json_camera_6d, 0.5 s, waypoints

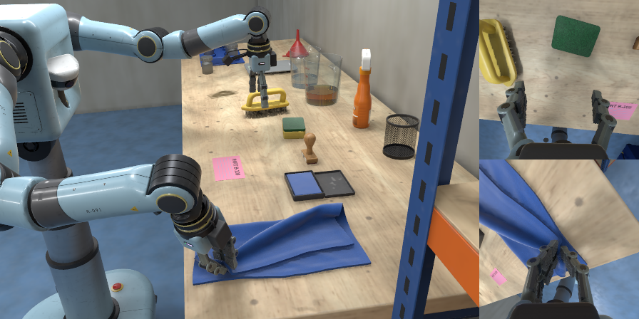R -30 188 766, 26 67 70, -50 71 -49, 3. L 63 -178 1281, 6 85 52, 15 50 -85, 104. Camera 1441, -5 -89 -46
{"right": {"position": [-0.030, 0.188, 0.766], "rotation": [0.826, 0.216, -0.521, -0.498, 0.712, -0.495], "gripper": 0.003}, "left": {"position": [0.063, -0.178, 1.281], "rotation": [0.987, -0.127, 0.099, 0.150, 0.503, -0.851], "gripper": 0.104}}

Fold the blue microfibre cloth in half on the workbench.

{"right": {"position": [-0.030, 0.189, 0.767], "rotation": [0.826, 0.216, -0.521, -0.496, 0.717, -0.490], "gripper": 0.040}, "left": {"position": [0.063, -0.178, 1.280], "rotation": [0.987, -0.127, 0.099, 0.150, 0.503, -0.851], "gripper": 0.104}}
